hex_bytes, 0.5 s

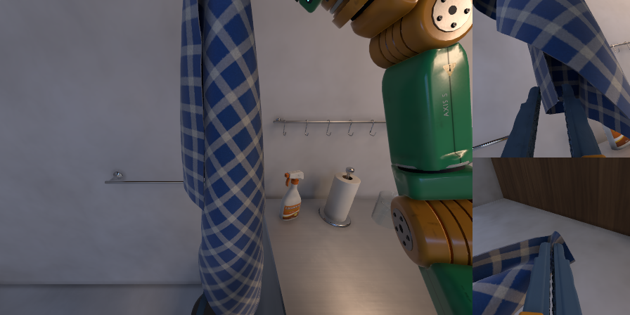R -1 -185 234, -77 -61 18, 64 -73 24, 2. L -39 415 210, 32 -55 77, 95 22 -23, 24. Head 0 25. Camera 1536, 0 42 91, 100 0 0

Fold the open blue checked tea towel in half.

800800800800800800FFF7FE7FF7F98017F77FEDFF800800
